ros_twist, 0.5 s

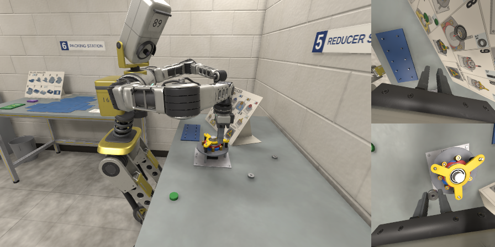R 419 -181 140, 0 0 -100, 6 100 0, 24. L 460 161 148, 0 0 -100, 88 -48 0, 18. Base. Camera 275 -854 485, 0 93 -38, 100 0 1

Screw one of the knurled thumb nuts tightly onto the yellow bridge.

right_twist: {linear: {x: 0.083, y: 0.117, z: -0.006}, angular: {x: 0.00, y: 0.00, z: 1.49}}
right_gripper: {position: 0.014}
left_twist: {linear: {x: 0.000, y: 0.000, z: 0.000}, angular: {x: 0.00, y: 0.00, z: 0.00}}
left_gripper: {position: 0.018}
cmd_vel: {linear: {x: 0.000, y: 0.000}, angular: {z: 0.000}}
